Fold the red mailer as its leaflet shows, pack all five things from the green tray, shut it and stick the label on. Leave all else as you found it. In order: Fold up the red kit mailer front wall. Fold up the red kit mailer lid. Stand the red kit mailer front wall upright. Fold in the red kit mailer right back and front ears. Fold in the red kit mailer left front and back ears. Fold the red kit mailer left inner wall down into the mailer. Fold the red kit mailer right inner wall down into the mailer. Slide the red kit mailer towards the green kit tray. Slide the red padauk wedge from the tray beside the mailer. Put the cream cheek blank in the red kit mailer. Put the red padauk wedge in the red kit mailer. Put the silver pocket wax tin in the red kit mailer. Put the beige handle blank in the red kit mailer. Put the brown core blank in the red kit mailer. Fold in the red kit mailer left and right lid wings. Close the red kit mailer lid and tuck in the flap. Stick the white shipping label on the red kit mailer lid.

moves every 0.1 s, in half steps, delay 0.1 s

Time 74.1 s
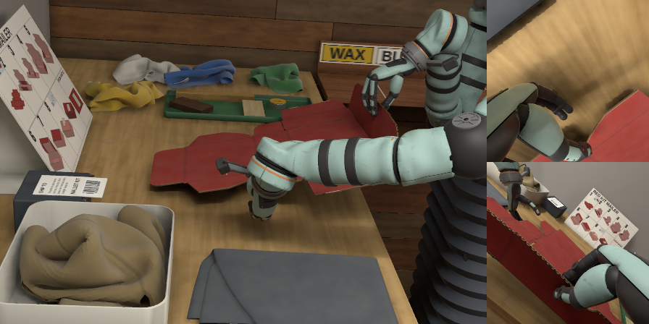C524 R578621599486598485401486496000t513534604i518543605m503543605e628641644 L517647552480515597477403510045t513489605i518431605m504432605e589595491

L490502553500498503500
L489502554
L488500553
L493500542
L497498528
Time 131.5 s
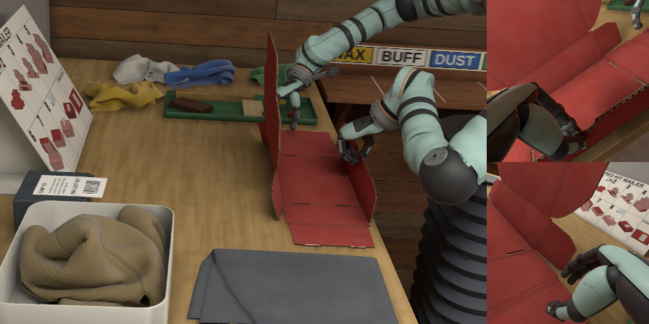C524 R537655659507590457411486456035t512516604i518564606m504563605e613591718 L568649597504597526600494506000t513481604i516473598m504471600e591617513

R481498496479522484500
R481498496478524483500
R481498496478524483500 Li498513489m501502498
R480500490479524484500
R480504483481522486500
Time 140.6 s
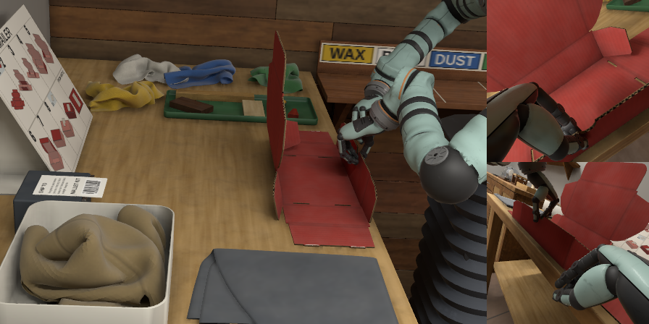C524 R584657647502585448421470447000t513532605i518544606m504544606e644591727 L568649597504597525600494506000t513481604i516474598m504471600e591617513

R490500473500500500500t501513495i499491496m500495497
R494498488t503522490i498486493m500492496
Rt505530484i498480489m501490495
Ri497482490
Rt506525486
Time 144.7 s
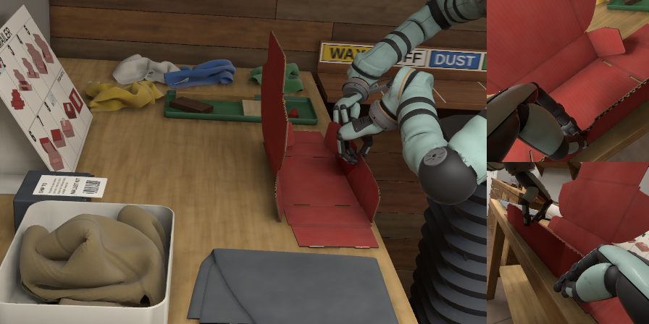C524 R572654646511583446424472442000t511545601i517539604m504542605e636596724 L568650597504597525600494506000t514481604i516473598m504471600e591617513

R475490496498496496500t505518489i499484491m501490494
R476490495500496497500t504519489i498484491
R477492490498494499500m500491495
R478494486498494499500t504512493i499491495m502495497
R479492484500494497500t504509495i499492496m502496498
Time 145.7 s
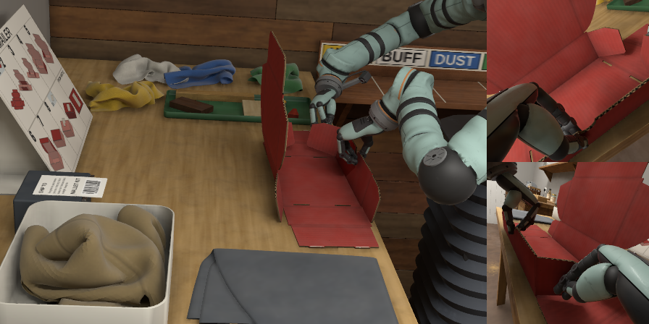C524 R560652641522581445429475434000t511547600i517536603m502539604e622601719 L568650597504597525600494506000t514481604i516473598m504471600e591617513

R489496474504490495500t504508496m502497498
R493496472502490494500t502490504i500504502m501502501
R499498472501490496500t504517490i496484491m501491495
R503498472501490496500t503511494i497487493m501493496
R506498472502490494500t501494503i499502501m500502501
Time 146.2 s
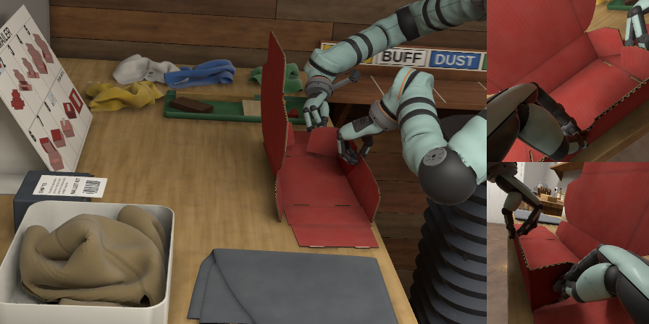C524 R557652634531580449434479428000t512546601i518538604m503539604e614602714 L568650597504597525600494506000t514481604i516473598m504471600e591617513

R506496475504490495500m500502500
R507496478502492497500t501496502i500502501m499501500
R506496485500496497500t502504498i499496498m500497498
R504496491
Rt503506497i499494497m501496498
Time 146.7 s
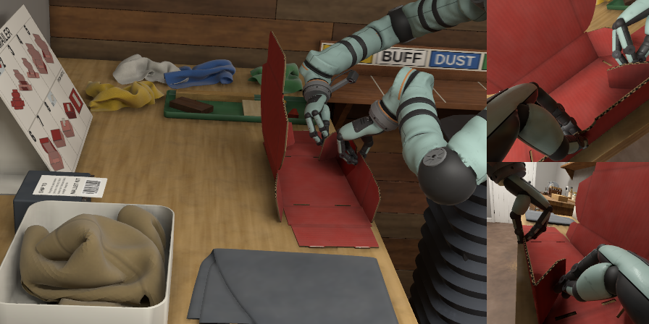C524 R558652629538579452439483423000t511546601i517537603m503540604e609603711 L568650597504597525600494506000t514481604i516473598m504471600e591617513

Rt504511494i499491495m501495497
Rt504513493i499490495m501494497
Rt504514492i499489494m501493496
Rm501494496
Rt503513493i498490495m500494497
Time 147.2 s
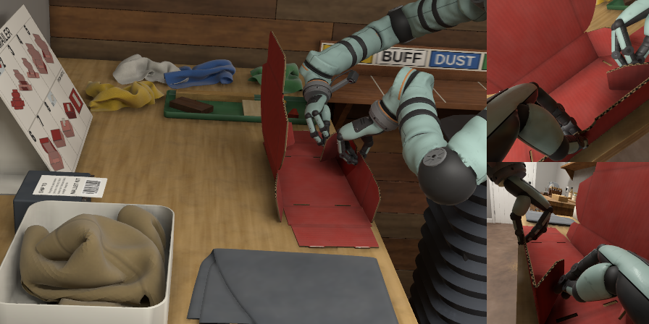C524 R558652628538579452439483423000t512547600i517536603m504539604e609603711 L568650597504597525600494506000t514481604i516473598m504471600e591617513

Rt503517490i498488494m499494497
R502494501t504517489i498488493
R499484504t504505496i499497497m500504500
R497470510t503482504i501515503m499517504
R497458518t502472506i501528504m499525504
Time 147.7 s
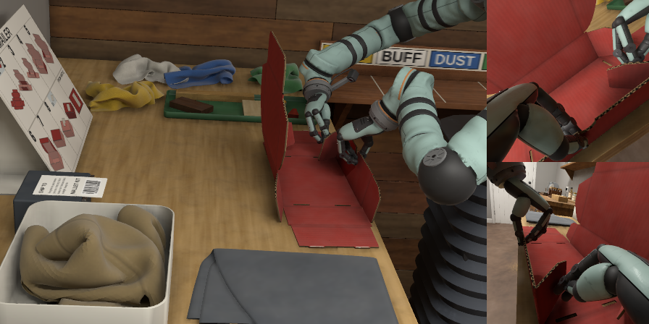C524 R558650629538579452439483423000t510549599i517535602m503536602e609602711 L568650597504597525600494506000t514481604i516473598m504471600e591617513

R497452520501502498500t501467506m499523504
R502454514504510498500i501524504m499523505 Lt502476493
R505460506505522496500m500521506
R511474498506528495500m499519506e509450522
R515486494509530494500t501471509
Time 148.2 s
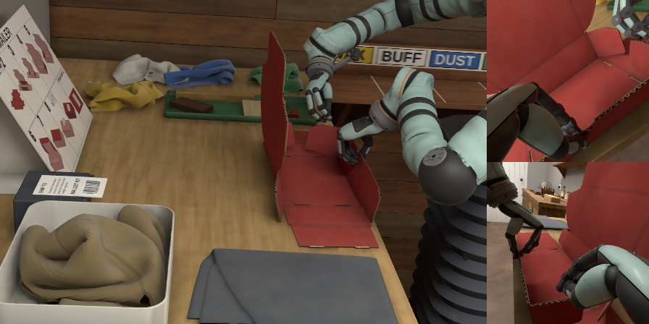C524 R558639633535580451432486428000t512548595i517538598m503542598e611593717 L568650597504597525600494506000t514481604i516473598m504471600e591617513

R516492489509532494500
R516496485508532493500
R518498483508532493500m499517506
R518498483508532493500
R518498483508532493500m500517506
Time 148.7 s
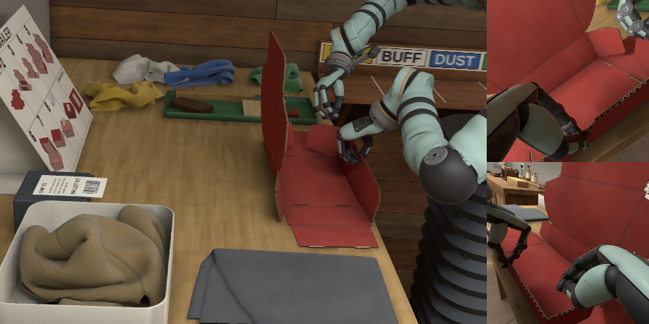C524 R562638631525582449413495450000t512548595i517538598m503543597e611580720 L568650597504597525600494506000t514481604i516473598m504471600e591617513

R516500482509532494500m499517506
R514504481508532496500
R516508479508532496500
R516516475508532496500t501470508m500513504
R517526470506528495500t501485502i500510501m501506502
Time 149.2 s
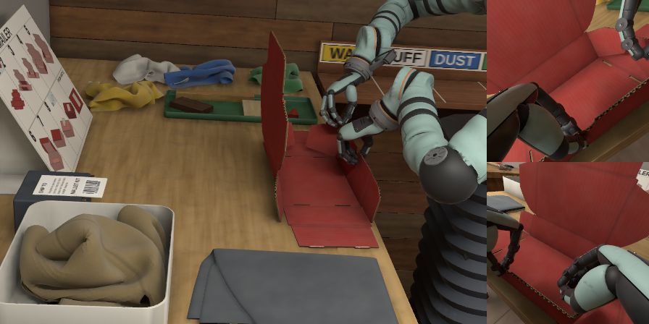C524 R567639626514585449402503478012t511531602i518553604m502557603e614591719 L568650597504597525600494506000t514481604i516473598m504471600e591617513

R516536469504516498500m501504502
R512538471503506500500
R508532479
R504522485
R502510494
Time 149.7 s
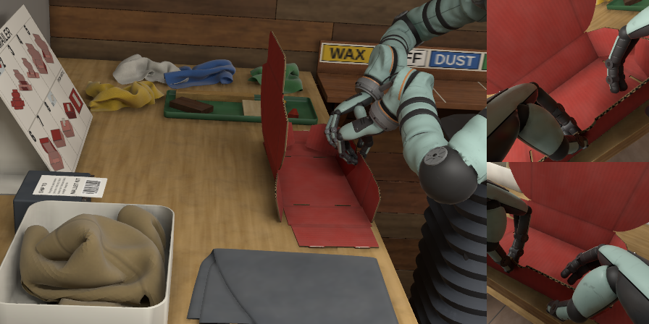C524 R570648619509586450401506492035t512516604i518563605m503563605e614606711 L568650597504597525600494506000t514481604i516473598m504471600e591617513

R501502498
hold
hold
R498496499t500503500i500498500m500497500
R496496499t500505500i500496500m500495500
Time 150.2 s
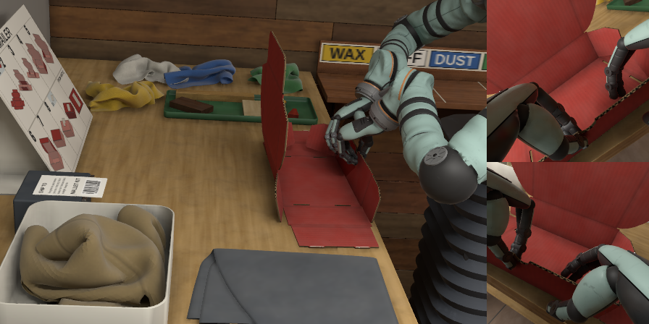C524 R570650618509586450401506492035t512516604i518563605m503563605e615608710 L568650597504597525600494506000t514481604i516473598m504471600e591617513

R497498498m500495500
Rt500504500i500496500m500495500
Rt500504500i500497500m500495500
Ri500497500m500495500
Rt500503500i500497500m500495500
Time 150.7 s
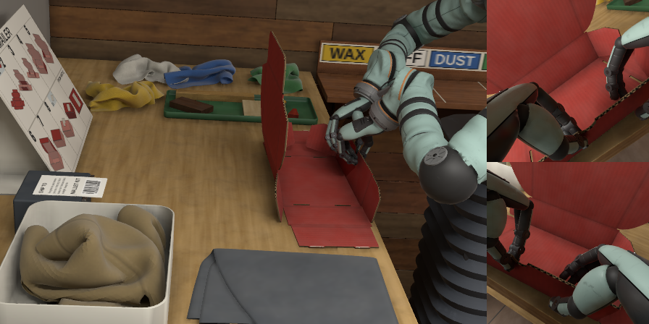C524 R569650618509586450401506492022t513522604i518557605m504555605e614608710 L568650597504597525600494506000t514481604i516473598m504471600e591617513

Rt500503500i500497500m500495500
Rt500504500i500497500m500495500
Rt500504500i500497500m500495500
Rt500504500i500497500m500495500
Rt500504500i500497500m500495500
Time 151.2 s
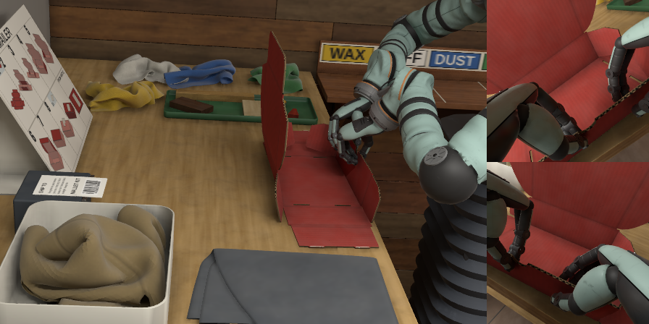C524 R569650618509586450401506492012t513527604i518553605m504549605e614608710 L568650597504597525600494506000t514481604i516473598m504471600e591617513

Rt500504500i500496500m500499500
Rt500504500
Rt500504500i500496500
Rt500504500i500496500 Lt501482496i498509493
Rt500499500i500496500 Lt500494499i499503498m500501500
